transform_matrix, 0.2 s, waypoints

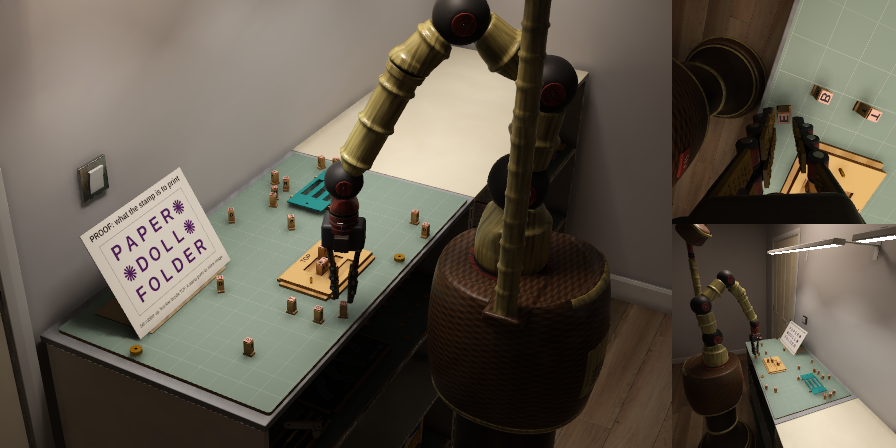R 350 180 990, 0 0 -100, 93 38 0, 21. Base. Camera -510 1759 2228, 42 -75 -51, -87 -49 0
matrix: -0.378 0.926 -0.001 0.350 0.926 0.378 -0.002 0.180 -0.002 -0.002 -1.000 0.990; gripper: 0.021
base: 0.000 0.000 0.000

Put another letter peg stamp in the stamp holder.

matrix: -0.377 0.926 -0.001 0.350 0.926 0.377 -0.002 0.180 -0.001 -0.002 -1.000 0.967; gripper: 0.026
